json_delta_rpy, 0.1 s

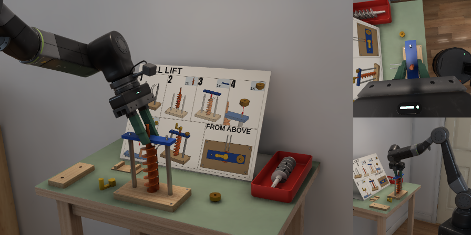R 606 15 161, 11 -39 -91, -97 -26 0, 29. Camera -67 -748 531, 68 67 -31, 69 -72 -5

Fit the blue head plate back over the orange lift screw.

{"arm": {"position": {"x": -0.2, "y": 0.2, "z": -0.8}, "grip": 0.00}}
